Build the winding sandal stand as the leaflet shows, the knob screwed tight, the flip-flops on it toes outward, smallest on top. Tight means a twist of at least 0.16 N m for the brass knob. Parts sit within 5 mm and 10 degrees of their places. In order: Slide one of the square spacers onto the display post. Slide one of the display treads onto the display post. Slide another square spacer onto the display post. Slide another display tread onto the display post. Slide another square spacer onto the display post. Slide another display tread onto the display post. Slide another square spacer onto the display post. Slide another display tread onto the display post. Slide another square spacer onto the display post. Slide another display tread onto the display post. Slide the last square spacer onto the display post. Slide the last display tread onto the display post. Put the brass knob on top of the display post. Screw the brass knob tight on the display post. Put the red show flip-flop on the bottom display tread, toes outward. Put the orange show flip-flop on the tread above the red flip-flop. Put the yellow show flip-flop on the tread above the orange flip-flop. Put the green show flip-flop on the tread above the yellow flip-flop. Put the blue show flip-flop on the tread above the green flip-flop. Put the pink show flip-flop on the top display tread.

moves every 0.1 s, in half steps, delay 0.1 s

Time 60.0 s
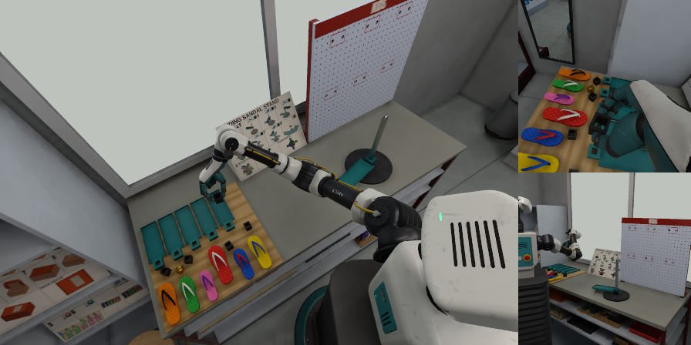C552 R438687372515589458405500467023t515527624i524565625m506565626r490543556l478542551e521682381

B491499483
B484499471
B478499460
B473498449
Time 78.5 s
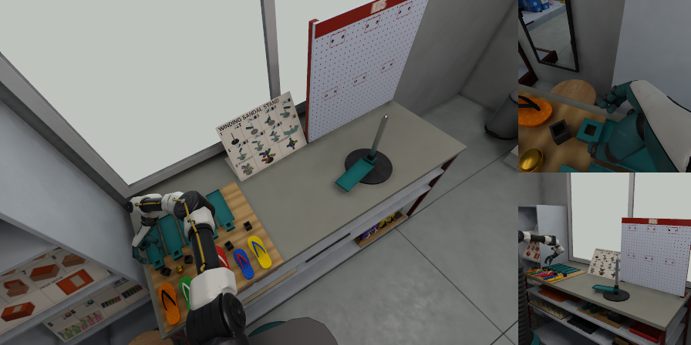C552 R360740337526585454412500452055t515512624i524581626m506582625r490540566l479539560e430661343

R512542481
R511530485
R508516490
R505502495
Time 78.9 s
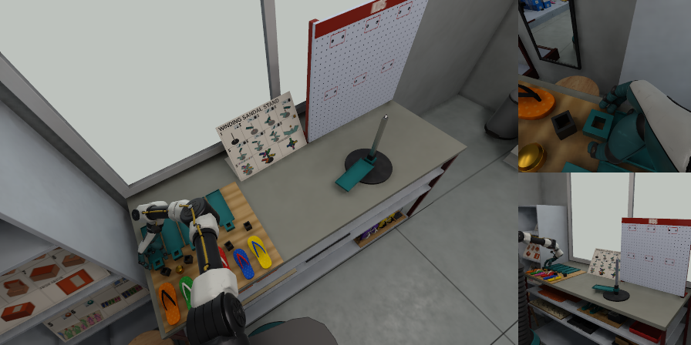C552 R362749334526585454413500451054t515512624i524581626m506581625r490540566l479539560e432670341

hold
hold
Rt500505500i500495500m500496501
hold
Rt500505500i500494499m500495500
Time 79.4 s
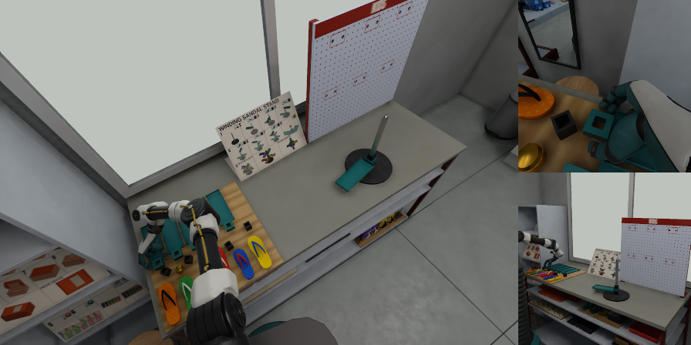C552 R361749334525585454413500451051t515514624i524579626m507581625r490540566l479539560e432670341

Rt500504500i500494500m500494500
Rt500504500i500494500
Rt500504500i500495500m499495500
Rt500504500i500499500m499494500
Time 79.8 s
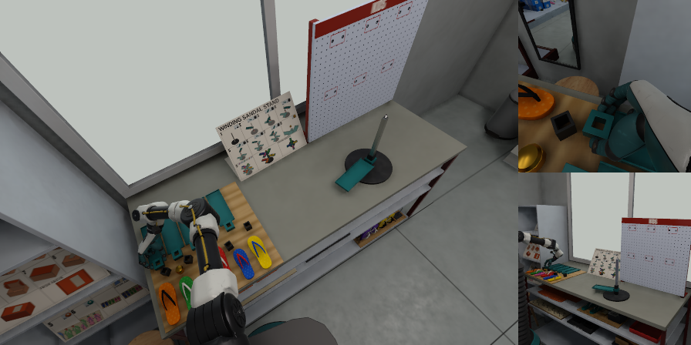C552 R361749334525585454413499451041t515519625i524572626m507578626r490540566l479539560e432670341

Rt500499500
hold
Rm500493500
Rm500493499
hold
Rm499493499
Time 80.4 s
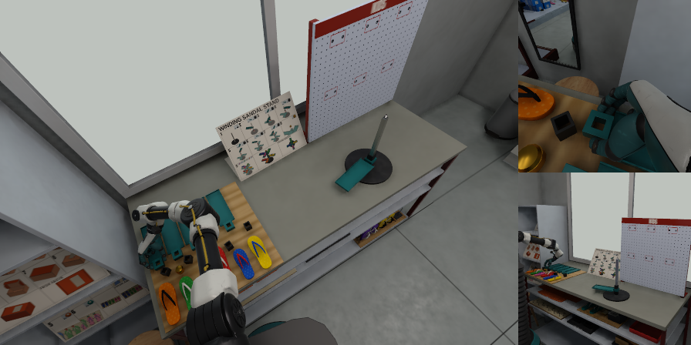C552 R361749334525585453413499451040t515518625i524572626m507573626r490540566l479539560e432670341

R506496499
R504482499502500500500m499494500
R500466500506500501500t500501500i500498500m499499500
R490450500515500495500t501516497i499492498m500494497r500500499l500501498
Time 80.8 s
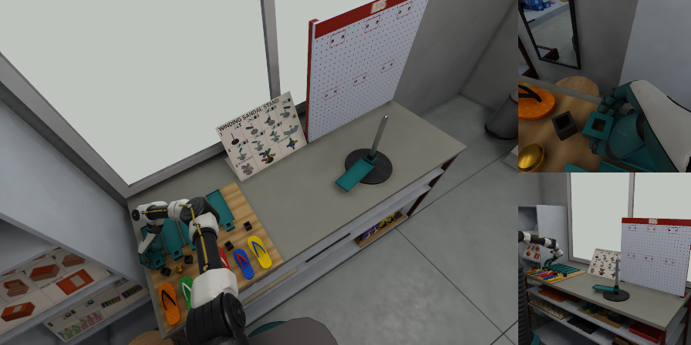C552 R361746335525586455413500451039t515517625i524571626m506570626r490540566l479539560e432665342

R484448500522500489500t502527494i498488497m500490496r500500497l500500497
R480458500531502481500t503529492i498487496m500487495l501500497
R482474502536504478500t503531491i498485496m499486495r500500497l501500497
R486482503540508477500t504534489i498483495m499483493r500500497
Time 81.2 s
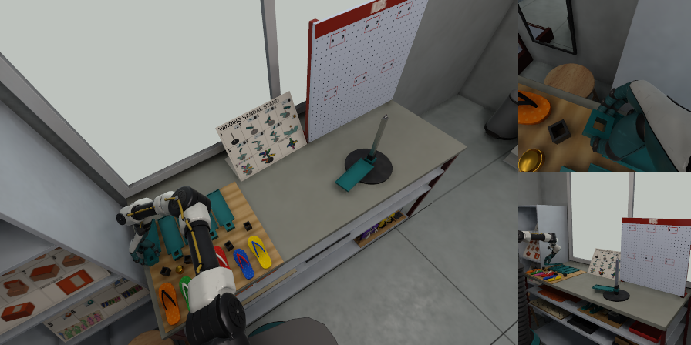C552 R357739336536589473414521455034t514521624i523570625m507570626r490540563l479539556e428654343

R491486506540512479500t504537486i498481494m499481492l500500498
R494490508539518483500t505539485i498480494r500500497l500500498
R494492510536522488500l500500498
R496492509535524490500m499480491r500501497l500501498
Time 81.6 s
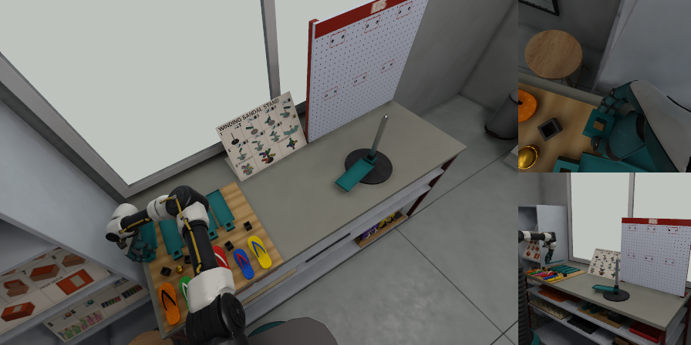C552 R355738338546588491414542471033t514521624i524570625m507570626r490540560l479539554e427653343

R495494507531524493500
R497496507530524497500
R499496504531526501500r499501499l500501499
R499494504531528503500
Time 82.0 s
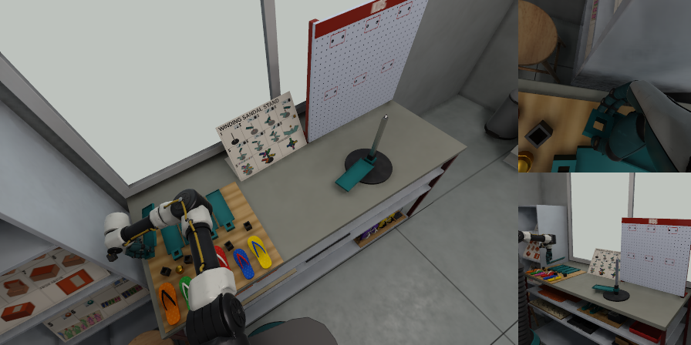C552 R354737341549587503413549501033t514521624i524570625m507570625r490541557l479540552e429658343

R498494500528530506500
R500496498527530510500t506538485r500501499l500501499
R502496498528532514500
R501494494526536517500
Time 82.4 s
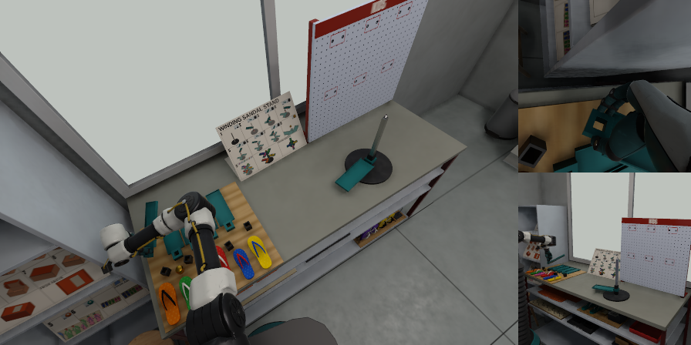C552 R353737341545589510413542526033t514521624i524570625m507570625r490542556l478542551e430662343

R501494487523536521500
R504494481521538528500
R509494475519538531500
R509490465514538534500
